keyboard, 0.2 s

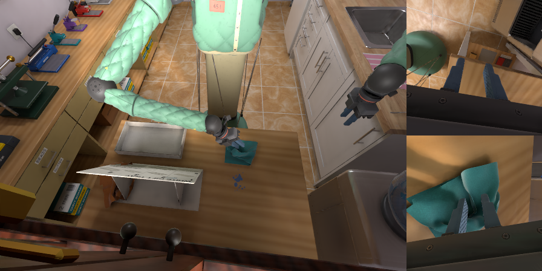R 139 835 454, 66 74 -12, 73 -67 -12, 24. L 550 641 459, 0 100 0, -8 0 -100, 33. Base. Camera 868, -4 85 53, 100 5 0

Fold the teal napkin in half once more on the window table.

R> d2 f2 q2
